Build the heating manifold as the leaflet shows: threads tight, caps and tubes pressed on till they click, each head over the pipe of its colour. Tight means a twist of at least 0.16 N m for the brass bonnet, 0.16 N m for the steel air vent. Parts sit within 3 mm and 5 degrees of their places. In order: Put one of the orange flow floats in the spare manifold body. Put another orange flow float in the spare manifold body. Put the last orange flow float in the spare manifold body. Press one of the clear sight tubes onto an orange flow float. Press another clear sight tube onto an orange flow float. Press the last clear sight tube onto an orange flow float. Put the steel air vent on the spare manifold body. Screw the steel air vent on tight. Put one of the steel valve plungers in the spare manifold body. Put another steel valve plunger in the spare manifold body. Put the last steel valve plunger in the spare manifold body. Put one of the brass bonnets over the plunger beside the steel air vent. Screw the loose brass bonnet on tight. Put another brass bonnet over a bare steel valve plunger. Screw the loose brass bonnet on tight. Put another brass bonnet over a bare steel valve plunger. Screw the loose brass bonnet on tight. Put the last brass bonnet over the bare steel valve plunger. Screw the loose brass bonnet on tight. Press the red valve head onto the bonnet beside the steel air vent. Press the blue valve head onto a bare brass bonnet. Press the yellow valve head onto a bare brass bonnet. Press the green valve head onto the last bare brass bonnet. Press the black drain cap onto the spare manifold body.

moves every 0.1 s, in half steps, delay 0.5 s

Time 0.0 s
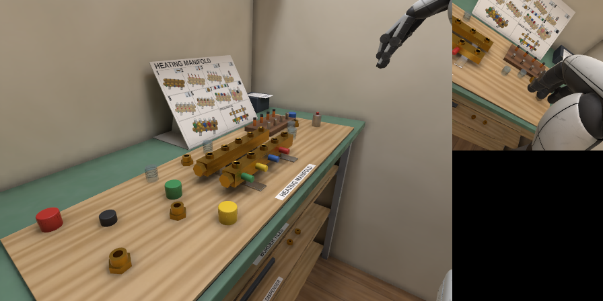C524 R619513410500600500427500568136t521485675i530648677m506649678r482650673l460647646e609464296

hold
Ri499500500m500498500
Ri497500500m500473498r500485502l500497502
Ri494500500m501437479r501441491l502469509
Ri493500499m502422446r502416458l509424494
Rm503443439r503428424l511413455
Rm502476455r501466433l506444432
Rm501495482r501493464l502483451
Rm500498491r501500491l501500480
Rm500500494r501500497l501502494
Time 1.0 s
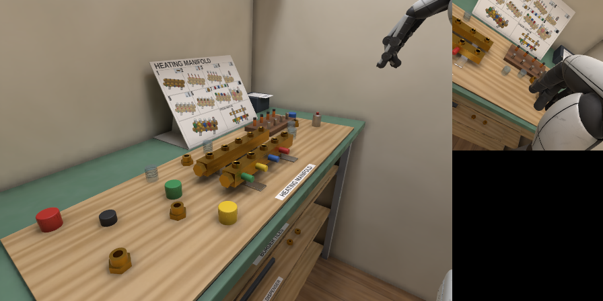C524 R619513410500600500427500568119t521485675i525648677m506602667r483610671l461628653e609464296

Rr501501498 B503496500
Rl500501496 B509485500
R500500503 B518471500
B523462500
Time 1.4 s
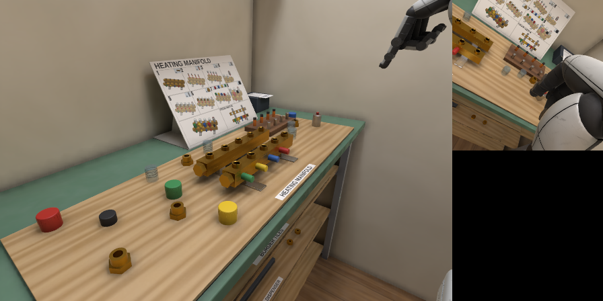C524 R619513410500600500427500568097t521484675i522643678m509562611r485556596l469554591e609464296

B524460500
B520467500
B513480500
hold
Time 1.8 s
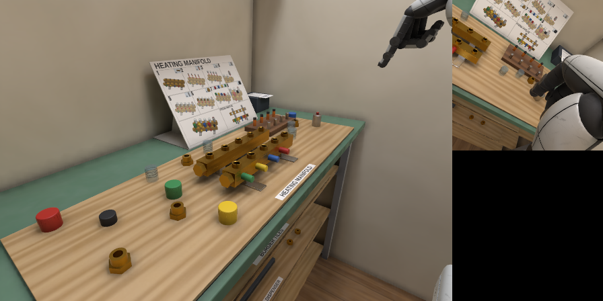C524 R619513414500600501427499568097t521484675i522643678m509562606r486557594l470555585e610464299

hold
hold
hold
hold
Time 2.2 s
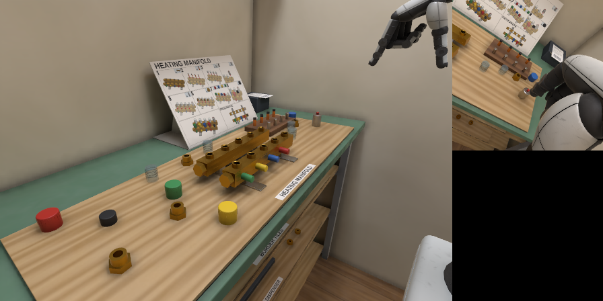C524 R624513434500600500427500568097t521484675i522643678m509562606r486557594l470555585e614464318

hold
hold
R491504516500502500500t500504501i499497500
R479512535500506500500t500510501i499492500
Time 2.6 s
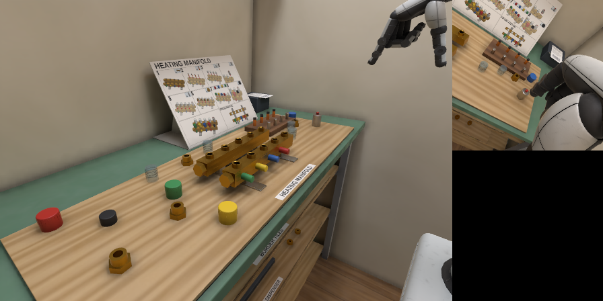C524 R623513434500600500427500568097t521484675i522643678m509562606r486557594l470555585e614464320

R464526559500510500500t500514501i500492499
R452532575501514499500t500513500i500493498
R444534584501516499500t500512500i500493499
R440532583503516500500t500513500i500489500
R437530580504514501500t500513500i500486500
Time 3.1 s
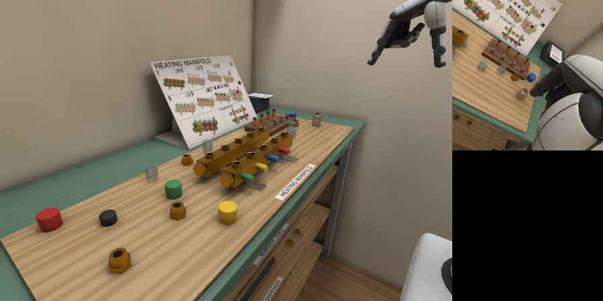C524 R623513435500600500427500568095t521485675i522641678m509562606r486557594l470555585e614464321

R432532579506514500500t500512500i500487500
R431536578506516500500t500511500i500487500
R429534574506516502500t500510500i500488500
R425532570506514502500t500510500i500488500
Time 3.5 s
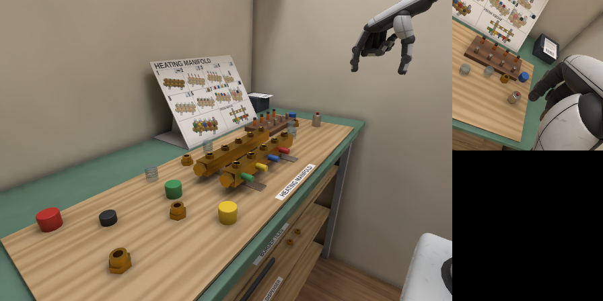C524 R613520450500600498434502575073t522502676i521630678m509562606r486557594l470555585e616465330

R420528568506514500500t500509500i500489500
R420518563506514500500t500509500i500489500
R417508563504514501500t500510500i500489500
R416502562504514501500t500510500i500490500
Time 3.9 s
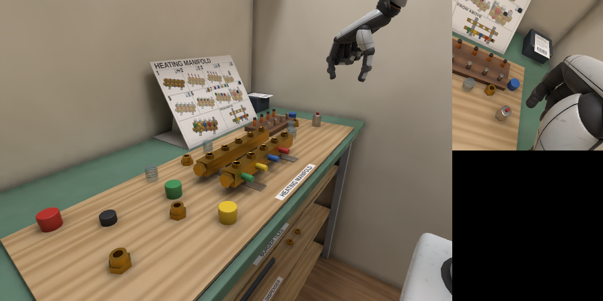C524 R599528468501600498443503582050t522517677i521614678m509562606r486557594l470555585e615467342

R413500562504514501500t500511500i500495500
R410506556504514501500t500501500i500499500
R409518551504514501500t500506498i500492498m500500498r500500499l501501499
R423540538504510501500t500501500i500498500m500500499r499500500l501500500
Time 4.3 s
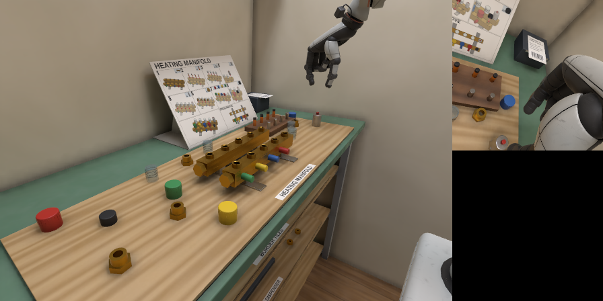C524 R582534483501600498452502588031t522528677i522600678m509562606r486557594l470555585e610472354

R441556528504508501500t500503500m500500501
R461550516t500501501m500500501r500500501
R478530510504504501500t500505499i500494499r501500500l500500499
R492510503t501514496i502484495m500500496r500501496l500501497
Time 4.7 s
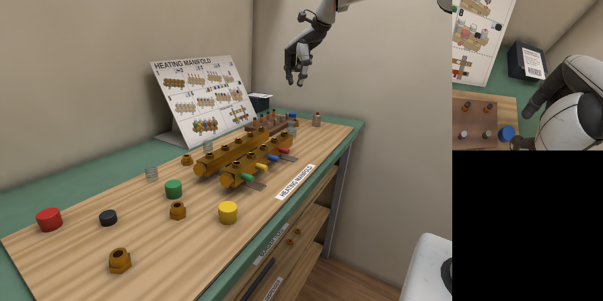C524 R564535496500600498461502592016t522540677i522592678m509562606r486557594l470555585e602480368

Rt500502500i500498500m499500500r499500500l500501500
Rt499497501i499507501m500500501r499500501l500500501
Ri498511503
hold
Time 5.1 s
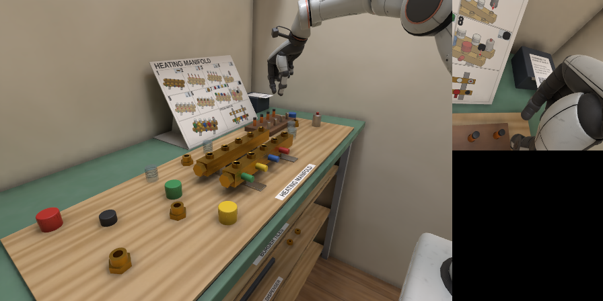C524 R550546503500600499467501594013t522541676i522590678m509562606r486557593l470555585e596487375

hold
hold
R501496496
hold
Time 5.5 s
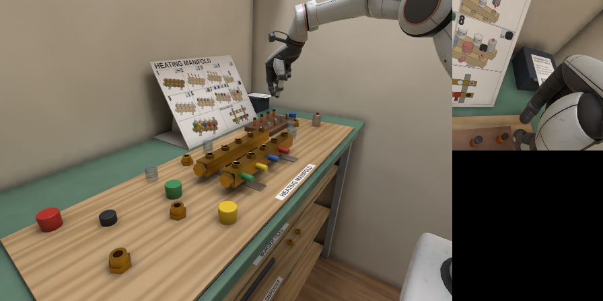C524 R549548504500600500468500595005t522547676i523584677m508562605r485557593l470556584e595487375

hold
hold
R501516496
R501536496
R501552499
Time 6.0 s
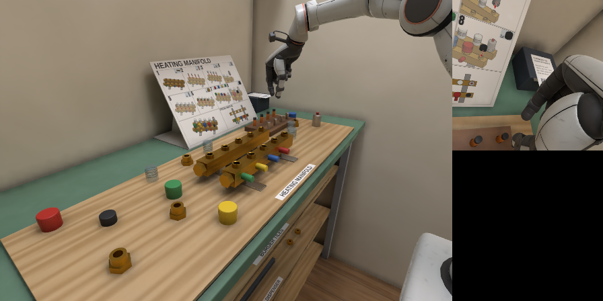C524 R549547504500600500468500595011t521543676i522589678m509562606r485557593l469555585e595487375

R501558499500500500500
R503552497
R501538499
R501520499
R500510497
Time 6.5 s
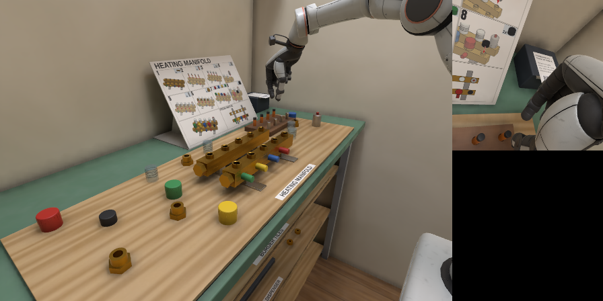C524 R549551503500600500468500595011t521543676i522589678m509562606r485557593l469555585e596487374

hold
hold
hold
Rt500504500i500495500
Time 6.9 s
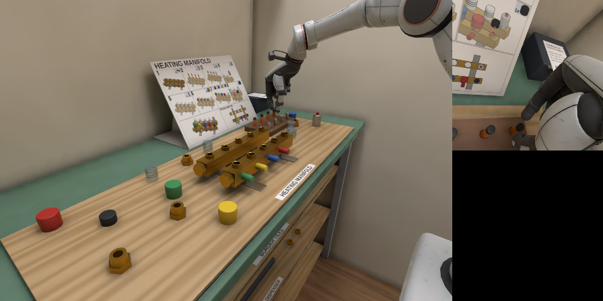C524 R549563503500600500468500595011t521543676i522589678m509562606r485557593l469555585e595487375

hold
Ri500495500
Rt500503500i500495500
Rt500503500i500495500
Ri501495500
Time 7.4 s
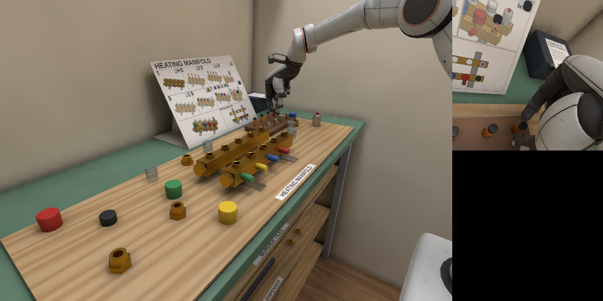C524 R549564503500600500468500595011t521543676i522589678m509562606r485557593l469555585e595487375

Rt500503500i501494500
Rt500501500i500497499
Rt501507498i501492497m500500497r500500498l501500498
Rt501513496i502488495m500499495r500500496l501501496
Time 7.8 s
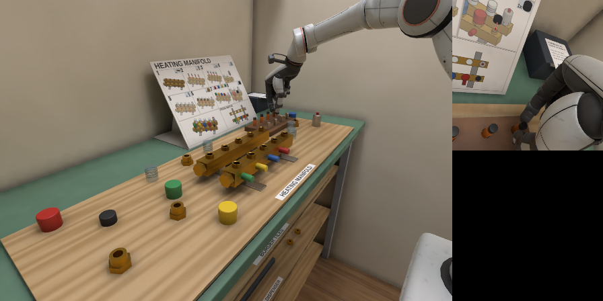C524 R549564503500600500468500595003t521548676i522583678m509562606r485557593l469555585e595487375

R500488497t501515495i502487495
R500466497t501515496i502486495m500500495r500500496l501501496
R497438495t502514496m500500495r500501496l501501496
R496412486r500501496
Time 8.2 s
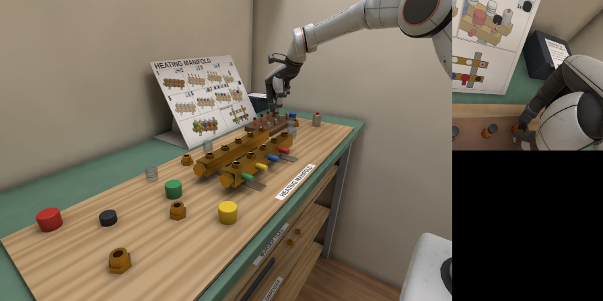C524 R549564503500600500468500595001t521549677i523579679m509562605r485557593l469555585e595487375

R486414461500498500500m500500496r500501496l500501497
R473448428m500500496r500501496l500501497
R463478403499498499500
R461490393499498499500m500500496r500501496l500501497
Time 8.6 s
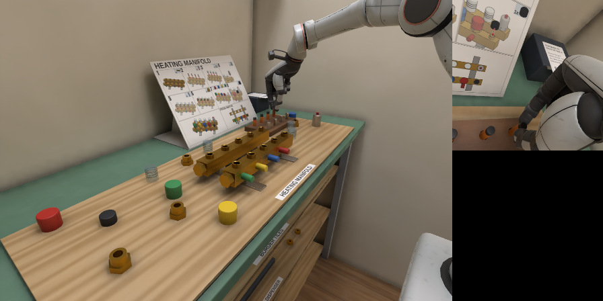C524 R549560503500600500468500595000t521551676i523578678m509562599r486557589l470557580e595487375

R463494394499496499500
R461498396m500501497r500501497l500501498
R459500396
R458500393497498500500m500502498r499502499
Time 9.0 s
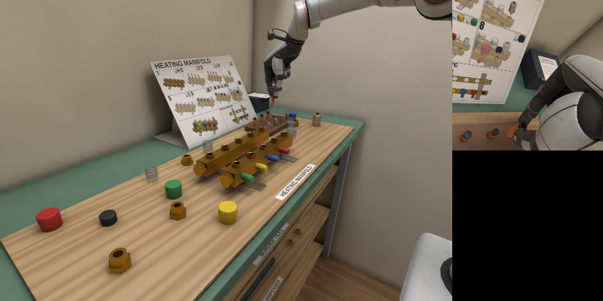C524 R545546492499600501467499595000t521551676i523578678m509562594r486558583l469558576e596481367

R460498392497496500500
R461498390
R463498394
R463498394497496500500
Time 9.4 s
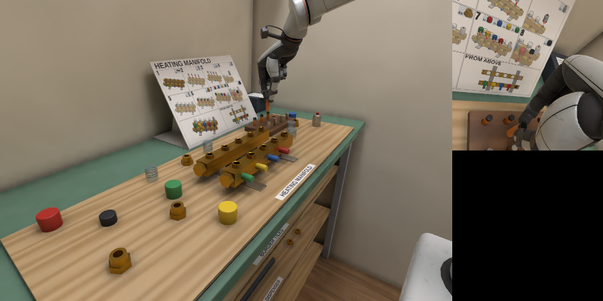C524 R537545470500600501466499594000t521551676i523578678m509563591r486559580l469559573e598471350

R463500400
R463502403
R469506424497498497500
R480510453
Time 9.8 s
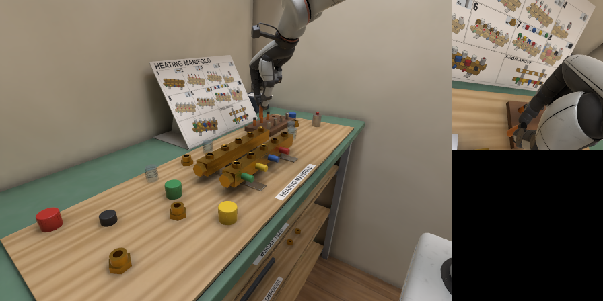C524 R528545447500600501464499593000t521551676i523578678m509564590r485561580l469559573e602466335

R490510475497498500500
R497504492
Rt502512496i502488496
R500500500497500500500t502507498i501493498m500500499r500501499l500500499
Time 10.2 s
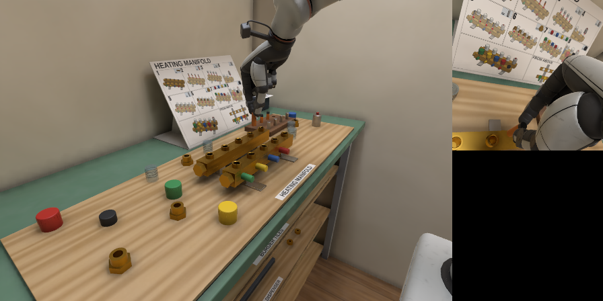C524 R520545426500600502463498593000t521551676i523578678m509564589r485561580l469559573e607464324

R501498499t502506498i501494498r500501500l501500500
Rm500499500
R503498503t501506499m500499501r500500501
R503500508
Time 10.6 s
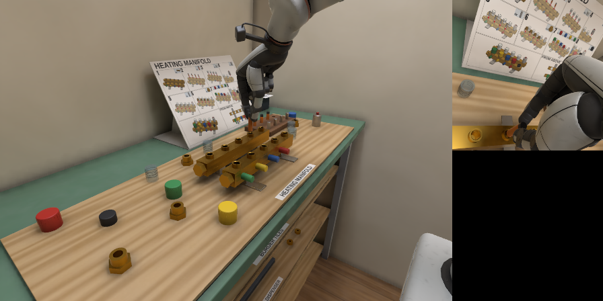C524 R517546421500600501462499593000t521551676i523578678m509564589r485561580l469559573e608464322

R505502510
R503502505
R503504500
R501506499
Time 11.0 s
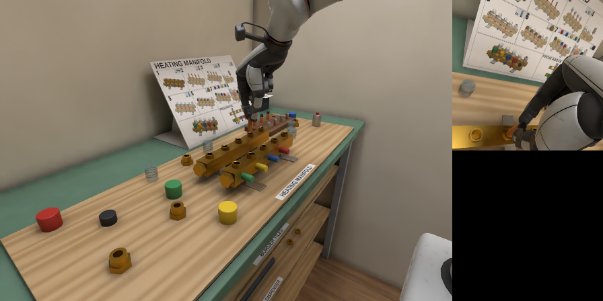C524 R517546421500600500462500593000t522550676i523579678m509564589r486561580l469559572e608464322

R500508497
R499508499
R501508499
R503510500
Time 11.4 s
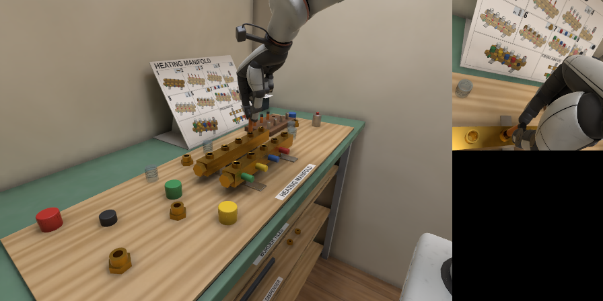C524 R518547423500600500462500593000t522550677i523579678m509564590r486561580l469559573e608464323

R503510500
R500508500
R500508500
R501508499
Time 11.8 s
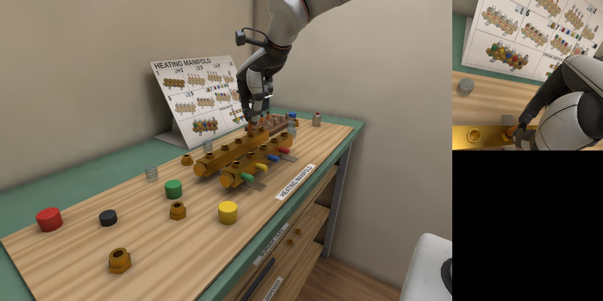C524 R518549423500600500462500593000t522550677i523579678m509564590r486561580l469559573e607464323

R501508499
R501508499
R500508500
R500508500
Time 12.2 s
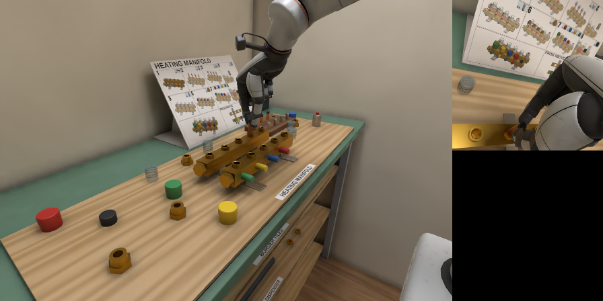C524 R518551423500600500462500593000t522550677i523579678m509564590r486561580l469559573e607464324

R503508500
R503508500
R501506499
R501508499
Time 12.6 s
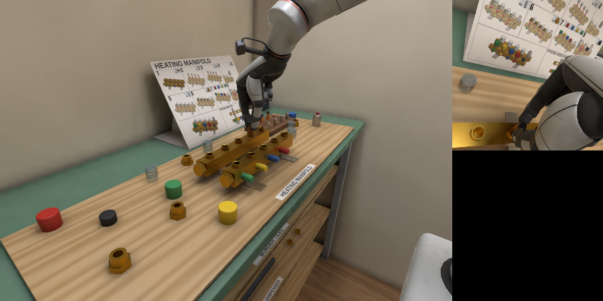C524 R518553422500600500462500593000t522550677i523579678m509564590r486561580l469559573e607464324

R500508500t500507498
hold
Rt500508497
R503502500t500510497i501492498
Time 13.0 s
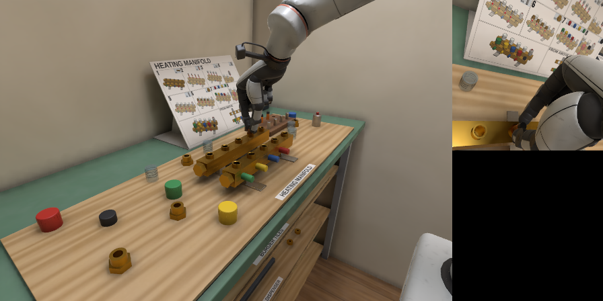C524 R518555423500600500462500593000t522550677i523579678m509564590r486561580l469559573e606464324

Rt501511496i502490497r500500499
Rt501507498i501493498
R501502499500498500500t500501500i500498499r499500500
R500500500t500499501i500501500r500500501
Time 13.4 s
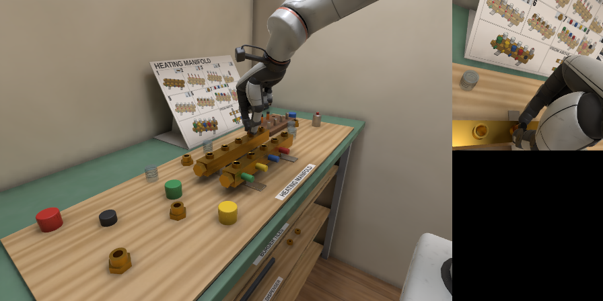C524 R517556422500600500462500593000t521550677i523579678m509564590r486561580l469559573e606464325

R501498499500498500500t500498500i500502500
R501496499t500498500i500502500
R503492500t500498500i499503500
R503484500t500495500i499508500m500500503r500499502l500499502
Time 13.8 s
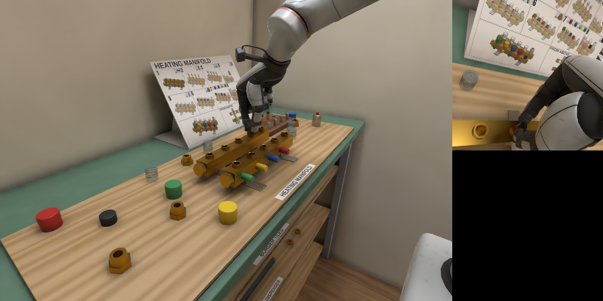C524 R518556423500600500462500592000t521550676i523579678m509564590r486561580l469559573e606464325

R501472501m500499507l500498505
R505464512t500499500i499504500m500499505r500497509l501496506
R518468546t500499500i499503500m500497507l501498507
R528480576m500498506r500499506l500500504
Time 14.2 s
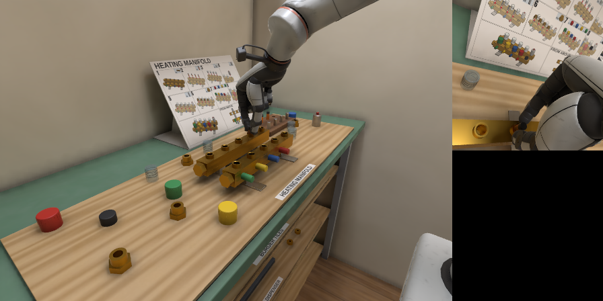C524 R518556422500600500461500592003t521547677i523581678m509564590r486561581l469559573e606464324

R532490590500502500500r500500503l500501504
R531496589i500501500m499500503r500500503l501500502
R532500590m499500503l501500502
R534502594r500500503l501499502
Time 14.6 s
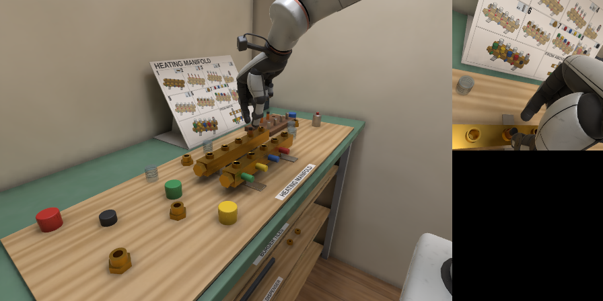C524 R518550425500600500461500592010t521544677i522588678m509563596r486558586l469556578e607464324

R532502596m500501503
R532500596
R532498596503502500500
R532500593m500501501
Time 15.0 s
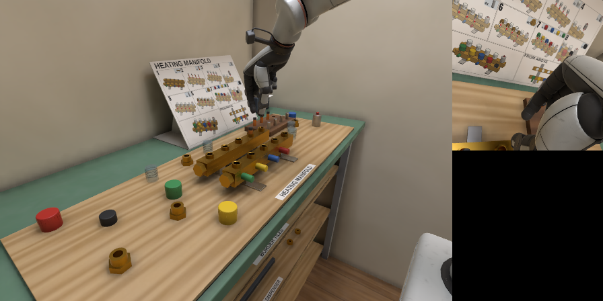C524 R525548444500600499461501592011t521543677i522590678m509560602r486558592l469556583e602465332

R532502596
R532506593
R529512585
R524518564503502503500
